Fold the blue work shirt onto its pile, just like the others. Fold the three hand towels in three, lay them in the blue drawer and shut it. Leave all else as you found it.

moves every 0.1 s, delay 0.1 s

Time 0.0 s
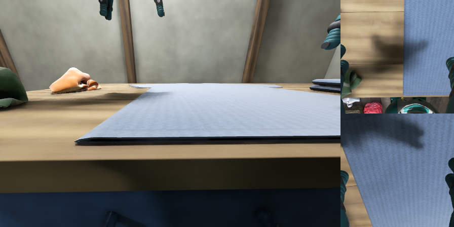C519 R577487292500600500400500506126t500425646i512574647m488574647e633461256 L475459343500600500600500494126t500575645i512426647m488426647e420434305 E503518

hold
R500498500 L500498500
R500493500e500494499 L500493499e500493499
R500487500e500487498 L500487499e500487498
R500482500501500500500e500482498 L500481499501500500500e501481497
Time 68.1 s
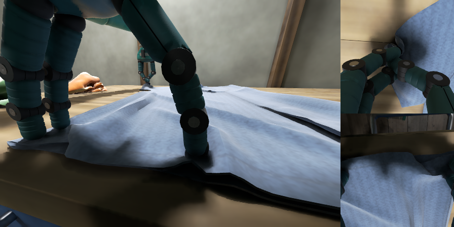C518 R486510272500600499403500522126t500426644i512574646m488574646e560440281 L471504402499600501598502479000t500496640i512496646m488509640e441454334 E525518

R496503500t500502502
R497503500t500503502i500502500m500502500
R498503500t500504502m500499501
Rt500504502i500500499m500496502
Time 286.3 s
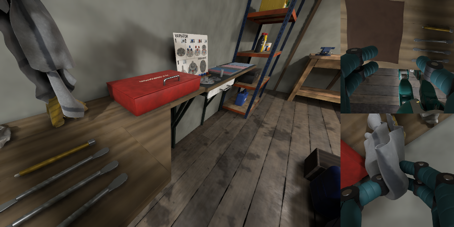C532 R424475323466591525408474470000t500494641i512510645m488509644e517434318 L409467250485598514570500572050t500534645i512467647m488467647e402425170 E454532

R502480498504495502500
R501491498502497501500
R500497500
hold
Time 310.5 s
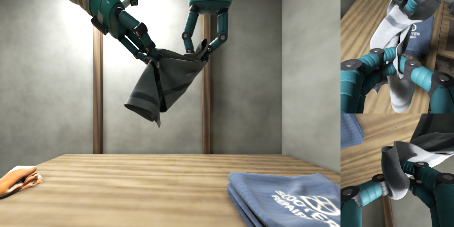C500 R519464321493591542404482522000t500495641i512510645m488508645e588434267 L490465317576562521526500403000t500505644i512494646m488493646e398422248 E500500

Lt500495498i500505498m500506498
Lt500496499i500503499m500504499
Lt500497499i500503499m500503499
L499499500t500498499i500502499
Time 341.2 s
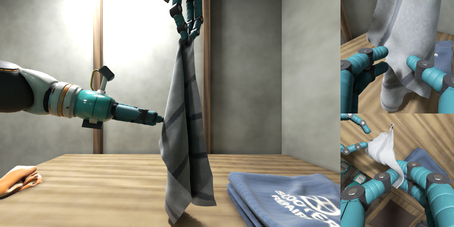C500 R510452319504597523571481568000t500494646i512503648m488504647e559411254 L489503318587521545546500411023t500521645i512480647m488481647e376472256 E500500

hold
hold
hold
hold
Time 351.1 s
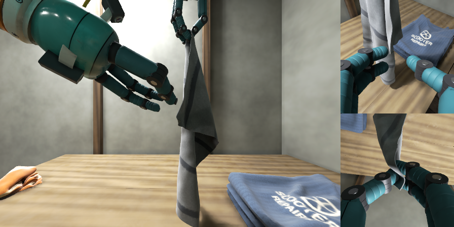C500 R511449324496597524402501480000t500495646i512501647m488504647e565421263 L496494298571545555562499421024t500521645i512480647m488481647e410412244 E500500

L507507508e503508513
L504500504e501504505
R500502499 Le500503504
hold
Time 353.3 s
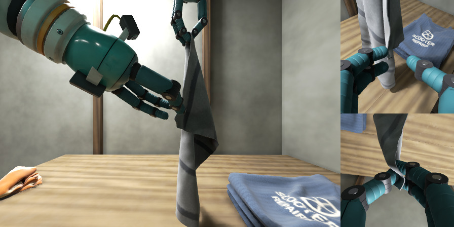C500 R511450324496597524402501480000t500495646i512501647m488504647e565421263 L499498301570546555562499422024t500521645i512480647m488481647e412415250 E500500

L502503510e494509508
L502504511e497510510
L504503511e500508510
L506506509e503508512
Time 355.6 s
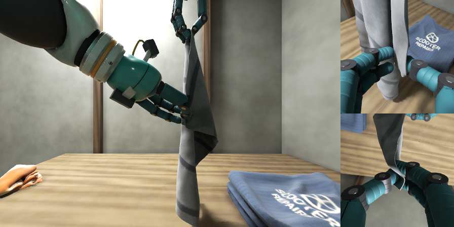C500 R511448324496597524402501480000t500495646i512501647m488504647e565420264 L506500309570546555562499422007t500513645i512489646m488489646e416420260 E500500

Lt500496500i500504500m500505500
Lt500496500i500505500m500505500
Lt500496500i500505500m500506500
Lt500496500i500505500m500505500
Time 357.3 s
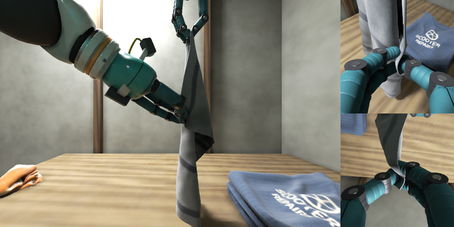C500 R512449324496597524401499487000t500495646i512501647m488504647e566420264 L503500309570548553560500420000t500508647i512496648m488496648e414420258 E500500

R505501497499513503500 L487494501499506506500
R505501497499513503500 L487493500500506506500
R506506499499514503500 L486496501499506507500
R506501499500514503500 L488492502499506507500
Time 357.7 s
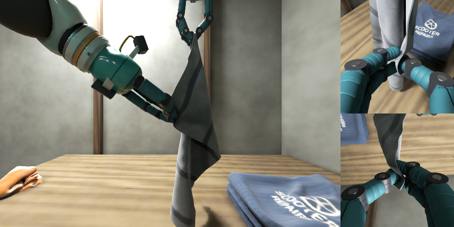C500 R514451323497597524400495507000t500495646i512502647m488504647e568420263 L498499309570555546552505415000t500508647i512496648m488496648e408420253 E500500

R506500497500513503500 L490490501499506506500
R505501496499513503500 L490491500500506506500
R505501497499513502500 L490490501500506506500
R506502498500513502500 L490491502499505507500
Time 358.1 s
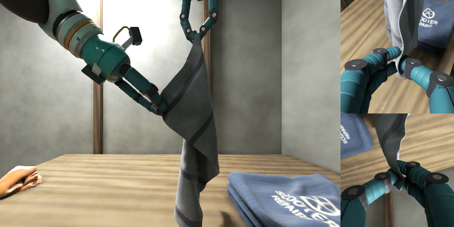C500 R516451321497597524404490527000t500495646i512502647m488504647e571420261 L493495309568562539543509410000t500508647i512496648m488496648e403419249 E500500

R507502497500513503500e507496494 L491491502500505507500
R507501496499513504500e508496493 L492489501500505507500
R507500496500513505500 L492488500500505508500
R508504497499513505500 L492489501500505508500e498499496
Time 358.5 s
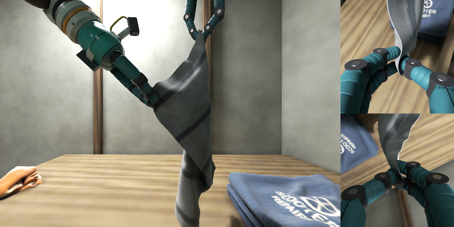C500 R519452320497597524412486546000t500495646i512502647m488504647e574418259 L489491310564569534535513407000t500508647i512496648m488496648e401418245 E500500

R508500497500512505500 L494485502501505508500e496500496
R508502497499513505500 L493486501501505508500e496501498
R508499495500513505500 L494483501501505508500e497500498
R508502495500512505500 L494484501500505508500e498502501
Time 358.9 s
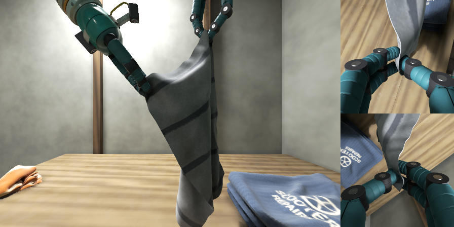C500 R522452319495597524423481560000t500495646i512503647m488503647e579418257 L486485310558575530527517405000t500508647i512496648m488496648e400417244 E500500

R508505497499512505500 L494486501500505509500e499503503
R508503497499513505500 L495485502501505509500e499503503
R506498495500513505500 L496481501501505508500e501500502
R506501495499513505500 L496484500500504508500e503500504
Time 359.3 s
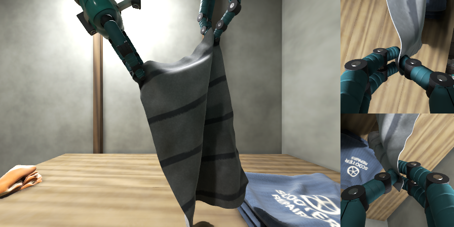C500 R526453317492596525440475576000t500495646i512503647m488503647e584418254 L483477311549583527516522404000t500508647i512496648m488497648e399418244 E500500

R505501495499512505500 L496484500501504508500
R505507498498512505500 L497489501500503508500
R505502498498512505500 L498485502500502508500
R505501496498513505500 L498484501500501508500
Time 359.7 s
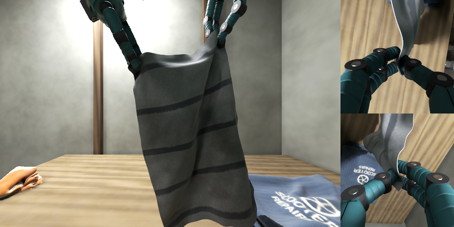C500 R528455315489596525457473586000t500495646i512503647m488503647e588418252 L481472311540588525508524403000t500508647i512496648m488497648e402418245 E500500

R504501495498513505500 L498484500500500508500
R503502496498512505500 L498484500500500508500
R502502497498512505500 L499485501500501507500
R502503497497512505500 L499486501500501507500
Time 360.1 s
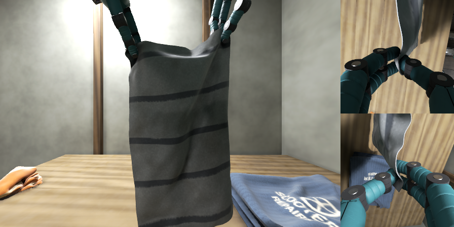C500 R530456313487596525477473593000t500495646i512503648m488503647e591418250 L480465311530592524504524403000t500508647i512496648m488497648e408414245 E500500

R502502496497512505500 L499485500500500508500e512497504
R502502497498512505500e505499495 L499486500500500508500
R502502498499509504500 L500490500499500506500
R500498497499506503500 L501490499500501504500
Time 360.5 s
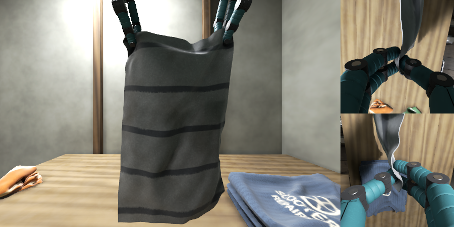C500 R531457312484596524494475597000t500495646i512503648m488503647e593418249 L479459312520595524501524403000t500508647i512496648m488497648e413412247 E500500

L500499500
R500501501
hold
hold
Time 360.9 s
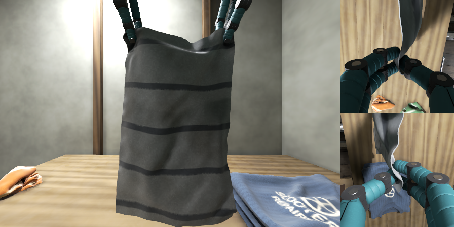C500 R531457311483596523500476597000t500495646i512503648m488503647e594418248 L479457311517596524500524403000t500508647i512496648m488497648e415411246 E500500

hold
hold
hold
hold
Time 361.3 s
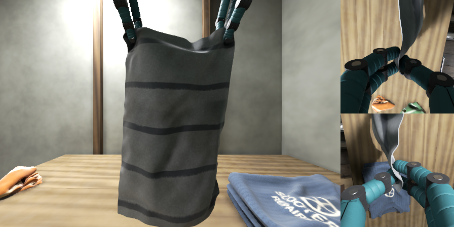C500 R531457311483596524500476597000t500495646i512503648m488503647e594418248 L479457311517596524500524403000t500508647i512496648m488497648e415411246 E500500

hold
hold
hold
hold
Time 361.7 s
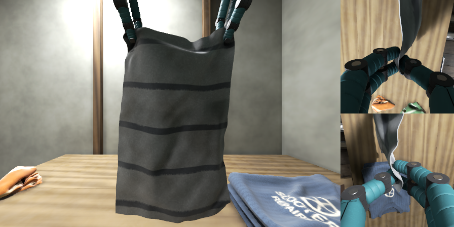C500 R531457311483596524500476597000t500495646i512503648m488503647e594418248 L479457311517596524500524403000t500508647i512496648m488497648e415411246 E500500

hold
hold
hold
hold
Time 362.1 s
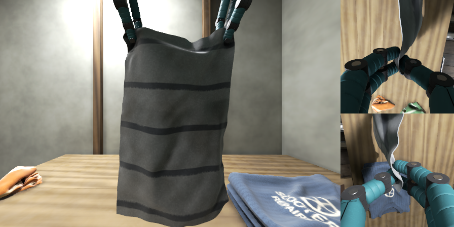C500 R531457311483596524500476597000t500495646i512503648m488503647e594418248 L479457311517596524500524403000t500508647i512496648m488497648e415411246 E500500

hold
hold
hold
hold
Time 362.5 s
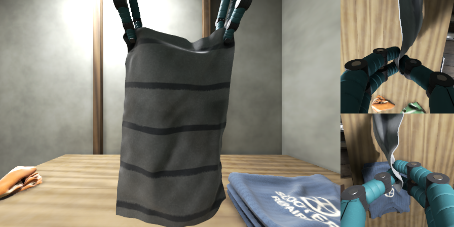C500 R531457311483596524500476597000t500495646i512503648m488503647e594418248 L479457311517596524500524403000t500508647i512496648m488497648e415411246 E500500

hold
hold
hold
hold
hold
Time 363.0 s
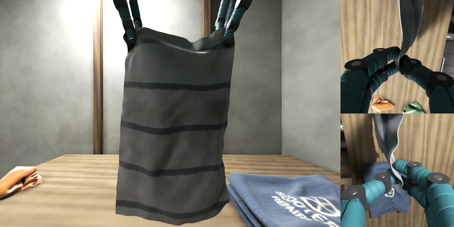C500 R531457311483596524500476597000t500495646i512503648m488503647e594418248 L479457311517596524500524403000t500508647i512496648m488497648e415411246 E500500

hold
hold
hold
B499500500
B491498500
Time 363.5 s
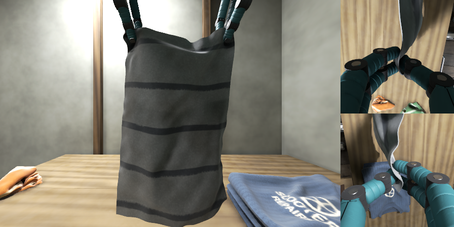C500 R531457311483596524500476597000t500495646i512503648m488503647e594418248 L479457311517596524500524403000t500508647i512496648m488497648e415411246 E500500

B476494500
B461491500
L502496492 B453490500
B454490500
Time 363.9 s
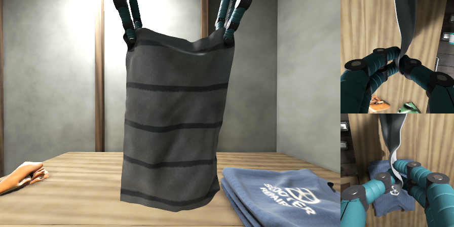C500 R531457312483596523500476597000t500495646i512503648m488503647e593418250 L479457311517596523500524403000t500508647i512496648m488497648e415411249 E500500

B464492500
B479495500
hold
hold
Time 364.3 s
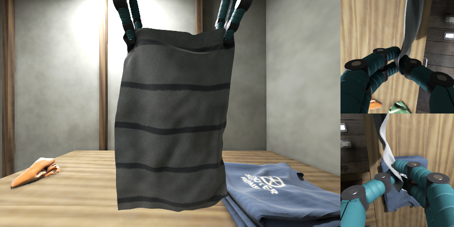C500 R531457311483596524500476597000t500495646i512503648m488503647e593419249 L479457311517596524500524403000t500508647i512496648m488497648e415411248 E500500

hold
hold
hold
hold
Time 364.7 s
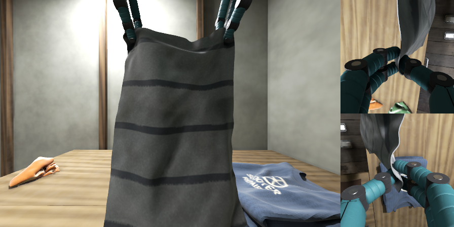C500 R531457311483596524500476597000t500495646i512503648m488503647e594418248 L479457311517596524500524403000t500508647i512496648m488497648e415411246 E500500

hold
hold
hold
hold
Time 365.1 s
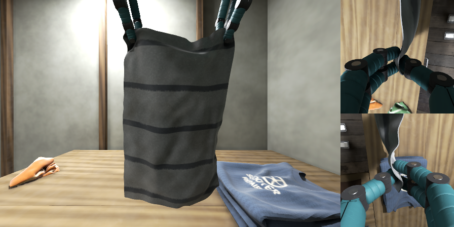C500 R531457312483596523500476597000t500495646i512503648m488503647e594418248 L479457311517596523500524403000t500508647i512496648m488497648e415411246 E500500

E500507
E500529
R500501501 L500501501 E500561
E500590
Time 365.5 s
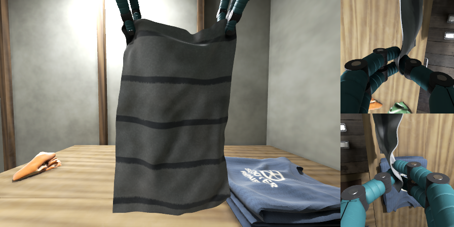C504 R531455311483596524500476597000t500495646i512503648m488503647e594417248 L479456311517596524500524403000t500508647i512496648m488497648e415410246 E500504

E500603
E500594
E500566
hold
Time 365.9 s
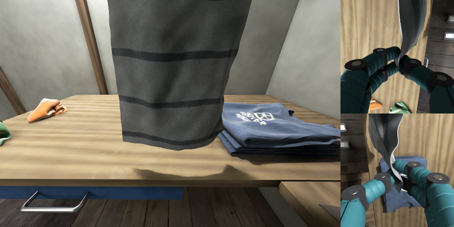C528 R531446311483596524500476597000t500495646i512503648m488503647e594407248 L479446311517596524500524403000t500508647i512496648m488497648e415400246 E500527

hold
hold
hold
hold
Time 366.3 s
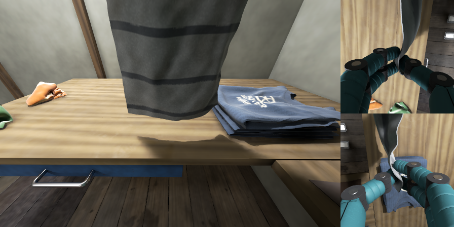C532 R531444312483596524500476597000t500495646i512503648m488503647e594405248 L479444312517596524500524403000t500508647i512496648m488497648e415398247 E500532

hold
hold
R499500494499500499500 L496500494499500501500
R497500487499501498500 L492501487499499502500
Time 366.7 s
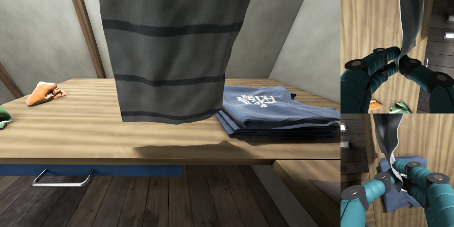C532 R531444311483596523500476597000t500495646i512503648m488503647e594405248 L479444311517596523500524403000t500508647i512496648m488497648e415398247 E500532

R495502481498501497500 L489502481498499504500
R494505477497501495500 L486504478497499505500e486503494
R494507477497501495500 L488507478497499505500
R494508479497501496500 L490509479497499504500
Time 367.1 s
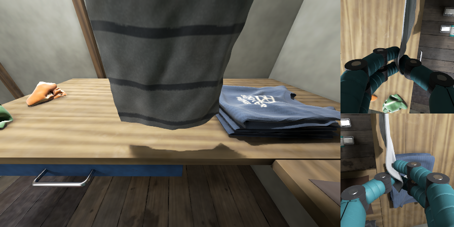C532 R529445303489597520500479598000t500495646i512503648m488503647e593403247 L474445303511597521500521402000t500508647i512496648m488497648e411398244 E500532

R496508480498501496500e498494493 L493509480498499504500e491502496
R499511481498501496500e499495494 L496511481497499504500e492505501
R499515482497501498500e503499496 L498514482
R500520483e507502497 L499519483498500501500
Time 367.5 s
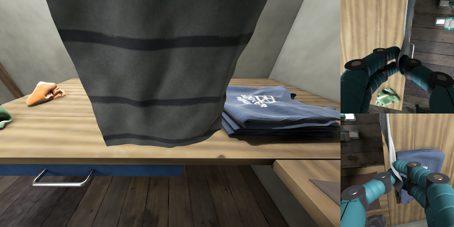C532 R527450294495598518500482598000t500495646i512503648m488503647e592401244 L471450294505598517500517402000t500508647i512496648m488497648e407399242 E500532

R501522485498500500500e508503497 L500521485498500500500
R502524487498500500500e507504499 L500524487497500500500
R501526493498500500500 L499525493
R501524500 L499523499
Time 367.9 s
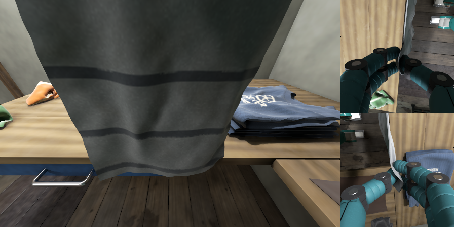C532 R527459288495599515500485599000t500495646i512503648m488503647e595402243 L471460288505599514500514401000t500508647i512496648m488497648e404400242 E500532

R502526505 L500525504
R502526508 L500526507
R501524511 L499523510
R500520514 L499519513i500513493e503504509
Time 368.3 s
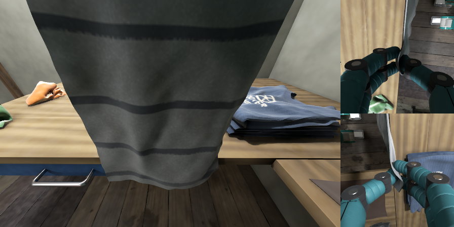C532 R527470290495599514500486599000t500495646i512503648m488503647e596405246 L471470290505599514500514401000t500508647i512496648m488497648e403403245 E500532

R501516518501500500500 L500516518501500500500e505503509
R501513522502500500500e494504509 L500513522e506504511
R501513525 L499513525501500500500e506507514
R501510527502500500500 L500510527502501500500e506505512
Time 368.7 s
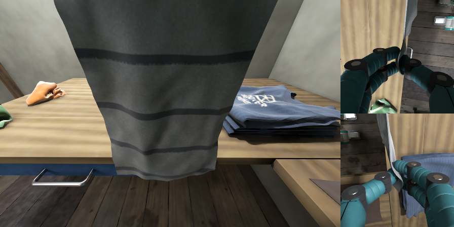C532 R527477298495599516500484599000t500495646i512503648m488503647e594407251 L471477298505599515500515401000t500508647i512496648m488497648e405405250 E500532

R502514526e498506509 L499514526502500500500e506508514
R501512525502500500500e493506510 L499513525e505507511
R501514523503500499500e493507511 L499514522502500500500
R501518522e494509513 L499518521502500500500
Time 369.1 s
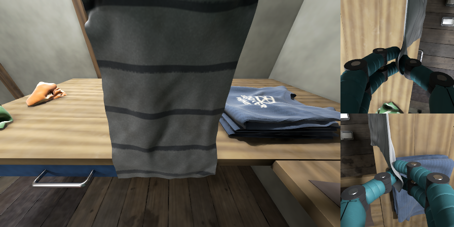C532 R527483308495598518500482598000t500495646i512503648m488503647e591411256 L471483308505598518500518402000t500507647i512496648m488497648e408409255 E500532

R501519521502500500500e495510513 L499518522502500500500
R501516522e495508510 L499516523503500500500
R501516520503500500500 L499516521503500500500
R501519519 L498518519502500500500
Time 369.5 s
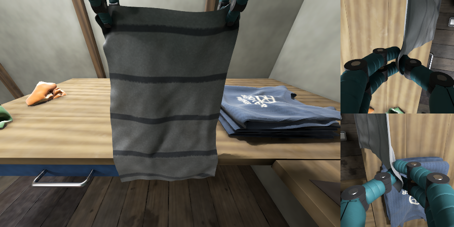C532 R527490317495598520500480598000t500495646i512503648m488503647e589414261 L471490317505598521500521402000t500507647i512496648m488497648e411412261 E500532

R502520519502500500500 L499520518502500500500
R502520518502500500500 L499520518502500500500
R502516514502500500500 L499516515502500500500e506506508
R501511510 L499511510
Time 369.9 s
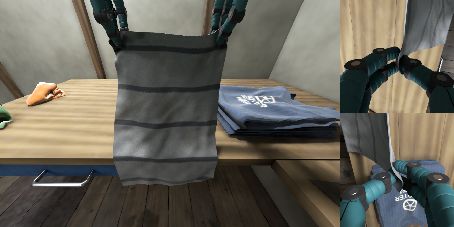C532 R527498324495597523500477597000t500495646i512503648m488503647e586419266 L471498325505597523500523403000t500507647i512496648m488497648e413417266 E500532

R502506505 L499505505
hold
L499500501501500500500
hold
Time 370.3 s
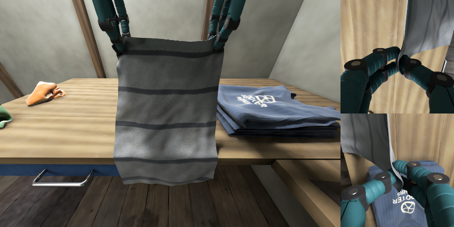C532 R527499326494597524500476597000t500495646i512503648m488503647e586420268 L471500327505597524500524403000t500507647i512496648m488497648e415417267 E500532

hold
hold
hold
hold
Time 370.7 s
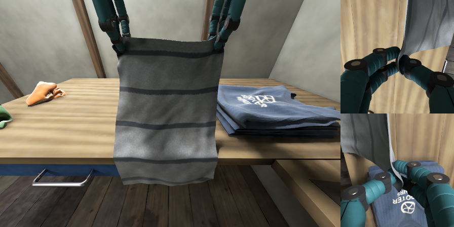C532 R527499326495597524500476597000t500495646i512503648m488503647e586420268 L471500327505597524500524403000t500507647i512496648m488497648e415417267 E500532

hold
hold
hold
hold
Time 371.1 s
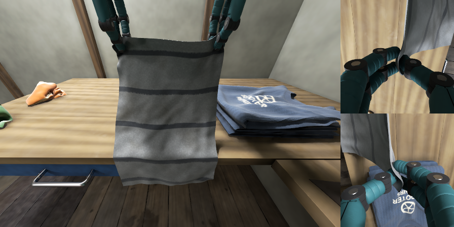C532 R527499326495597524500476597000t500495646i512503648m488503647e586420268 L471500327505597524500524403000t500507647i512496648m488497648e415417267 E500532

hold
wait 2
R501503507502500499500 L499503507501501500500
R501507513503500499500 L499507512502501500500
R502512518503501500500 L499511518503500500500
